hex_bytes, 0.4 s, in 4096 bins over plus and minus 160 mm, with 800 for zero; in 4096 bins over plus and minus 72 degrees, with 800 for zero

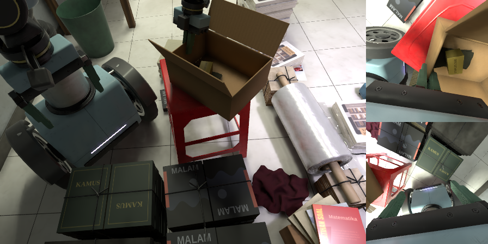R -259 326 288, 0 100 0, -69 0 -72, 110. L -37 481 626, -21 95 -21, 71 0 -70, 4. Camera 979, -9 82 57, 99 11 0

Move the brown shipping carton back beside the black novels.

8008008008008008000006F88696837FA7FD7D8FFF
